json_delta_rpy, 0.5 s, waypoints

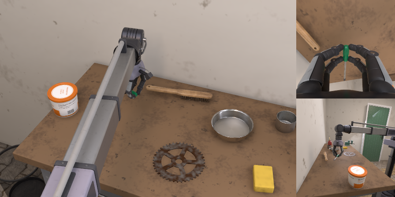R 970 240 90, 3 9 -100, -96 27 0, 9, tips 19 -11 146, 18 14 146, -18 12 146, -18 -13 146. Camera -99 -341 1072, 69 33 -64, 40 -91 -4

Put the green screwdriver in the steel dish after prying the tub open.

{"arm": {"position": {"x": 0.3, "y": -192.7, "z": 2.6}, "rotation": {"roll": 3.7, "pitch": -1.2, "yaw": -18.7}, "grip": 0.00, "thumb": {"thumb_x": -0.1, "thumb_y": 25.2, "thumb_z": -14.1}, "index": {"index_x": 0.0, "index_y": -37.1, "index_z": -23.0}, "middle": {"middle_x": 0.0, "middle_y": -36.5, "middle_z": -23.2}, "ring": {"ring_x": 0.0, "ring_y": 35.6, "ring_z": -21.2}}}
